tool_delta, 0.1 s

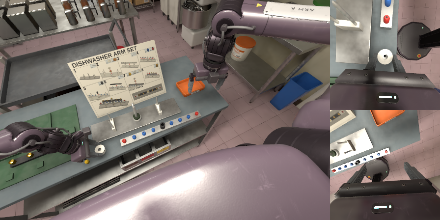R 165 456 394, 0 100 -1, 99 0 14, 110. L -302 641 190, 35 93 14, 38 0 -92, 43. Base. Camera 1479, 0 85 53, 100 0 0

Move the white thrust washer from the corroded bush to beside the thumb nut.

R500500500500500500500 L491500520501500500490 B500500500
